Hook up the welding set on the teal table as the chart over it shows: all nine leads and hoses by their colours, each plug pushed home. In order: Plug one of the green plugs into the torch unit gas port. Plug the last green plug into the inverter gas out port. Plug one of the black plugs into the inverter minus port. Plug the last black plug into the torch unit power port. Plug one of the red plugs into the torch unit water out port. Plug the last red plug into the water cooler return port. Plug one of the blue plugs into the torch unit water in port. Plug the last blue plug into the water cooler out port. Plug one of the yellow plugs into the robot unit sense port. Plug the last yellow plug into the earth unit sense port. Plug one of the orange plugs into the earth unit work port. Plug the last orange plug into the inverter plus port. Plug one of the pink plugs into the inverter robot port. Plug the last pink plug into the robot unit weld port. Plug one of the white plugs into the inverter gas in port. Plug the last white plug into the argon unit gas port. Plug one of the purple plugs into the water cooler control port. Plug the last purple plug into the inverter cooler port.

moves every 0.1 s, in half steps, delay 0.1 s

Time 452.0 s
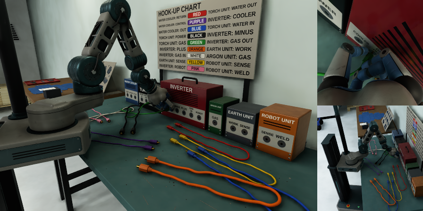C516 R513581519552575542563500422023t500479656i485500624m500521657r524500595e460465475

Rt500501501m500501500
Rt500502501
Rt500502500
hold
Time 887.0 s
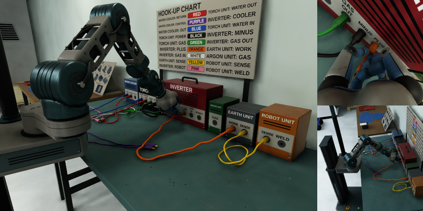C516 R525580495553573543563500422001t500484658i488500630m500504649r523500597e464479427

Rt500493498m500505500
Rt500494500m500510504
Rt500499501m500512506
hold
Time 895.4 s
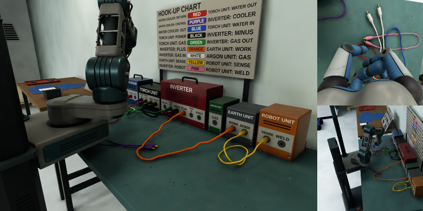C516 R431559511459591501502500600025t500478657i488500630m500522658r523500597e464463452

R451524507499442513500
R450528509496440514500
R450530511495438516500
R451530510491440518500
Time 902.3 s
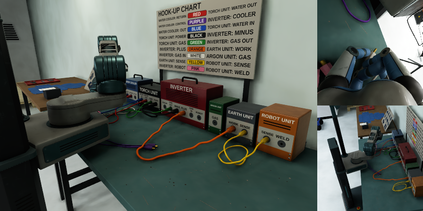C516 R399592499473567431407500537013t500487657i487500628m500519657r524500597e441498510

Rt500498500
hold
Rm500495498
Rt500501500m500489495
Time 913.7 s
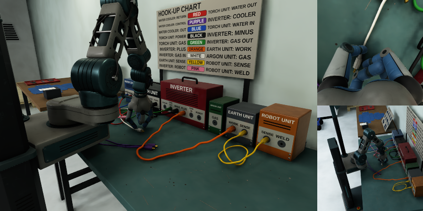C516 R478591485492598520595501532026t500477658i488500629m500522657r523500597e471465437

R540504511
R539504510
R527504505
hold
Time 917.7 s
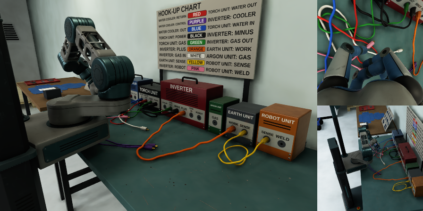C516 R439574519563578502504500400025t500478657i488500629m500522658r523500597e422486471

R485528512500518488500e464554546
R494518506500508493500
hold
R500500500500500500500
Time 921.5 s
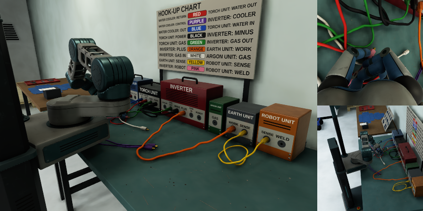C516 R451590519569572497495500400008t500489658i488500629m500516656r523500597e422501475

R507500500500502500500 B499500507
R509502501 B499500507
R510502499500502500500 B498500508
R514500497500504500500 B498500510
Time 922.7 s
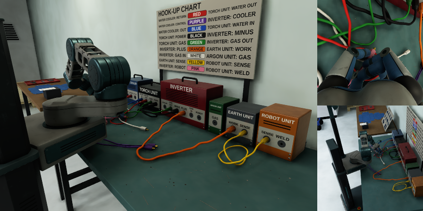C516 R449590520569572498497500400008t500489657i488500629m500516656r523500597e419501475

R531500497500506500500 B497500518
R531500497500508500500 B497500519
R534500497500508500500 B496500520
R534500495500508500500e517504502 B496500521
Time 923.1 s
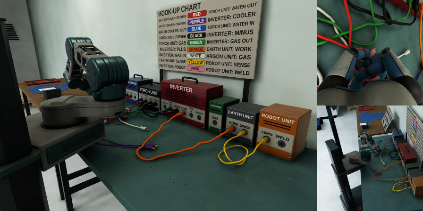C516 R448590520569572498497500400008t500489657i488500629m500516656r523500597e419500476

R535500494500508500500e518504500 B496500521
R537502496500508500500e519502504 B496500522
R538502495500508500500e520500502 B496500523
R538500496500510500500 B496500523
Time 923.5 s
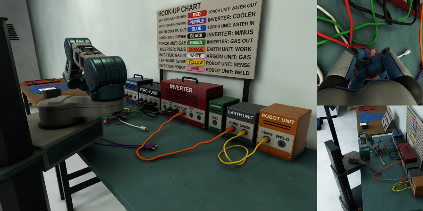C516 R448590520569572499499500400008t500490657i488500629m500516656r523500597e417501475

R540498495500510500500 B496500523
R541500494500510500500 B496500524
R541500495500510500500 B496500525
R543500494500510500500 B496500525
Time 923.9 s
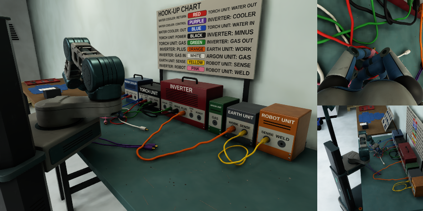C516 R447590520569572499498500400008t500490657i488500629m500516656r523500597e416500475

R543500495500510500500 B496500525
R543500493500510500500 B496500525
R543500494500510500500 B495500525
R545500494500510500500 B495500524
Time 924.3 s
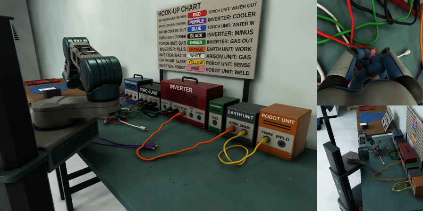C516 R447590521569572499499500400008t500490657i488500629m500516656r523500597e416500475

R544500493502510499500 B496500524
R544500494500512500500 B496500525
R544500495500512500500 B496500525
R543500494500510500500 B496500525
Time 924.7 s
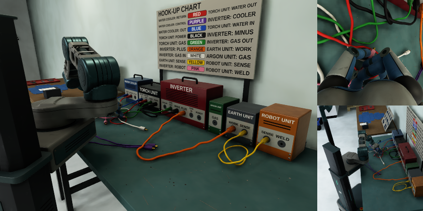C516 R447590520569572498498500400008t500490657i488500629m500516656r523500597e415500475

R542500493500510500500 B496500524
R543500494500510500500 B495500524
R543500494500510500500 B495500523
R544500492500510500500 B496500523
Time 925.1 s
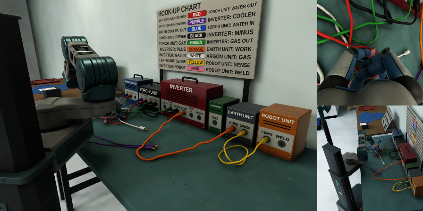C516 R447590520569572498498500400008t500490657i488500629m500516656r523500597e414499475

R544500493500510500500 B497500522
R541500493500510500500 B496500522
R539500493500510500500 B496500521
R539500493500510500500 B496500520
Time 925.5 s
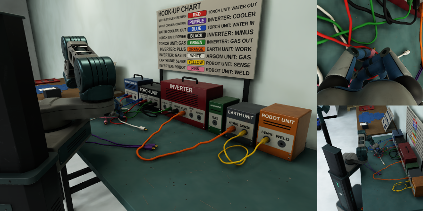C516 R448590520569572498497500400008t500490657i488500629m500516656r523500597e414499475

R539500494499508498500 B497500520
R536500494499508498500 B497500519
R535500495500508500500 B497500518
R534500494500508500500 B497500517
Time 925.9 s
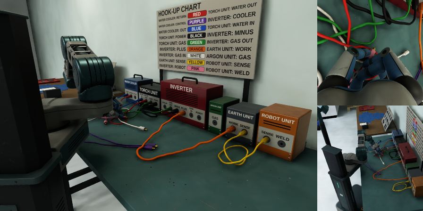C516 R449590520569572498497500400008t500490657i488500629m500516656r523500597e414499475

R534500494500508500500 B497500517
R532500495500508500500 B497500516
R530500494500508500500 B497500514
R528500495500506500500 B497500513
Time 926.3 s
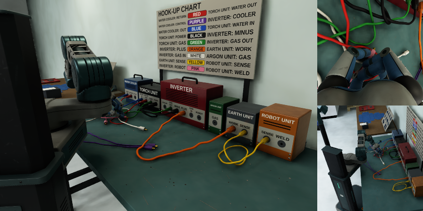C516 R449590519569572497496499400008t500490657i488500629m500516656r523500597e414499475

R527500494500506500500 B498500512
R525500494502506499500 B498500512
R522500498502506499500e512506499 B498500510
R520500497500504500500e512508497 B499500509
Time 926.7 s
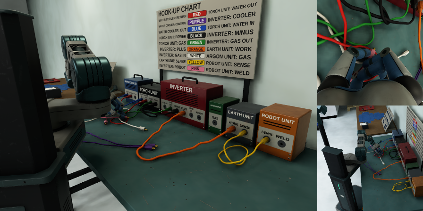C516 R450590519569572497495500400008t500490657i488500629m500516656r523500597e414499474

R519500495500504500500e512506497 B499500508
R518502497500504500500e509500504 B499500507
R515500496e509496502 B499500505
R514500497500502500500e507498502 B499500504
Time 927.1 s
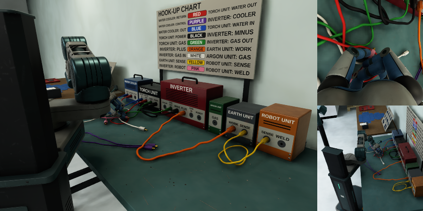C516 R451590519569572496495500400008t500490657i488500629m500516656r523500597e414499474

R512500497500502500500 B499500503
R510498498500502500500
R508502498500502500500
R506502499
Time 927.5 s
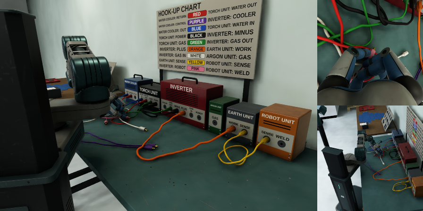C516 R452590518569572496494500400008t500490657i488500629m500516656r523500597e415499474

R503500497
hold
R502500500
hold
hold
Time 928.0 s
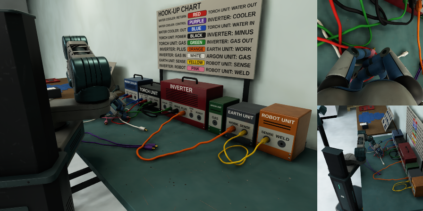C516 R453590518569572496494500400008t500490657i488500629m500516656r523500597e416499473

hold
R500500500 E497500
E480500
E450500
E417500
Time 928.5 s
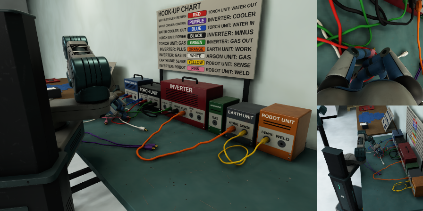C516 R453590518569572496494500400008t500490657i488500629m500516656r523500597e416499473

E396500
E392500
E409500
E440500
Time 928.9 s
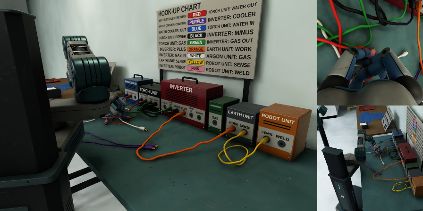C516 R453590518569572496494500400008t500490657i488500629m500516656r523500597e416499473

hold
hold
hold
hold
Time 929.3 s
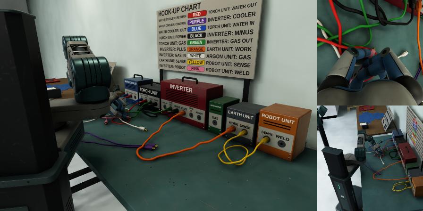C516 R453590518569572496494500400008t500490657i488500629m500516656r523500597e416499473

hold
hold
R505488497
R511478493
R520474488
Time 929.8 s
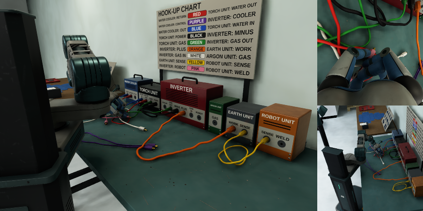C516 R454588517569572496494500400008t500490657i488500629m500516656r523500597e416497472

R527480484500498500500
R534488479
R537494479500498500500
R538500480500498500500
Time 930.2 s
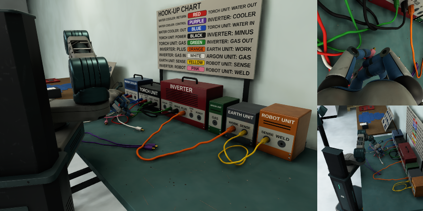C516 R460585514569572496495500400008t500490657i488500629m500516656r523500597e419494469

R535504480500496500500
R534508479500496500500
R534512479500496500500
R534514482
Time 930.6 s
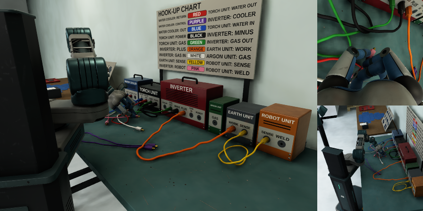C516 R467586510569572498497500400008t500490657i488500629m500516656r523500597e423492466

R533516483500498500500
R529516485500498500500
R522516487
R516516490500498500500
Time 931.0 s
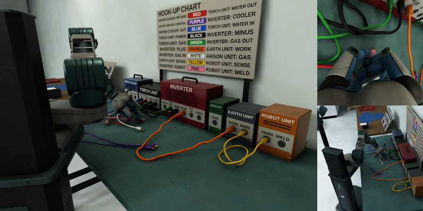C516 R474590506570572499499500400008t500490657i488500629m500516656r523500597e427492464

R514514493
hold
hold
hold
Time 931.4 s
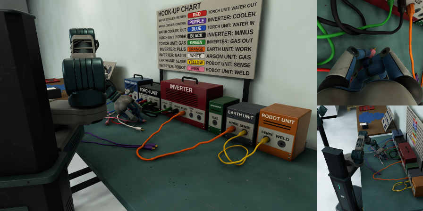C516 R475591505570572500499500400008t500490657i488500629m500516656r523500597e428493463

Rt500492499m500505499
hold
Rt500492499m500505500
Rt500491500m500507500
R500500500t500495501m500503501
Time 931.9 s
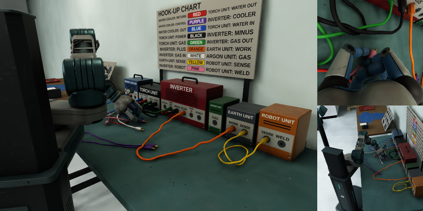C516 R476592505570572500499500400019t500482656i488500629m500521656r523500597e428493464

Rm500501501
Rt500500501m500499501
Rm500498501
hold
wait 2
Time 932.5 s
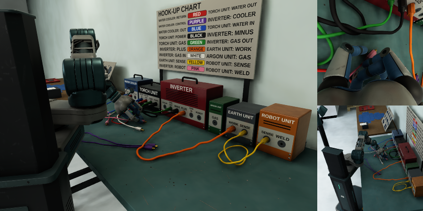C516 R476592505570572500499500400026t500477657i488500629m500522657r523500597e428493464

R507496498500508497500
R512494495501518493500
R513496498499526489500
R510500501498528487500
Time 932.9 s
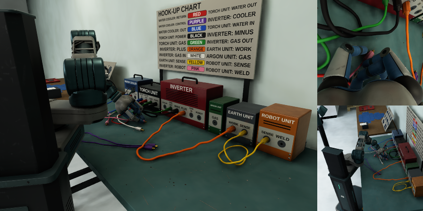C516 R477591504571570494491500400025t500477657i488500629m500522657r523500597e428494465

R504508501498522490500e493540533
R502512501500514494500e496534517
R500510497500506497500e497522510
Re499510502
